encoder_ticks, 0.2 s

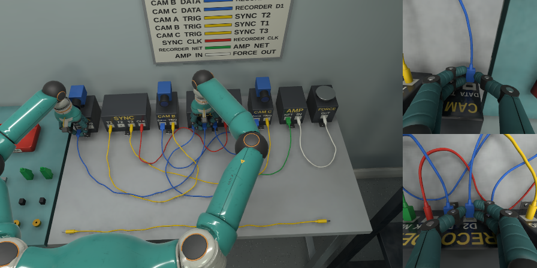R joints 112 59 -76 64 95 -89 -62, 648 -260 831, -1 1 -100, -4 100 1, 12, tips 0 -15 145, 12 14 146, -12 14 146. L joints 105 55 -61 69 84 -94 -51, 646 219 828, 4 -1 -100, -2 100 -1, 12, tips 0 16 145, 12 -13 146, -12 -14 146. Torso joints 350. Base. Camera -166 -252 1913, 58 0 -81, -4 -100 -3
3325,2714,1180,2774,3133,1030,1344,12,0,-15,145,12,14,146,-12,14,146,3242,2671,1350,2837,3003,983,1465,12,0,16,145,12,-13,146,-12,-14,146,350,0,0,2048

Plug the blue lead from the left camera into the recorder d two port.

3325,2711,1180,2766,3131,1032,1341,0,0,-6,141,12,7,143,-12,8,144,3246,2662,1349,2820,3000,984,1457,0,0,7,142,12,-7,144,-12,-6,143,350,0,0,2048
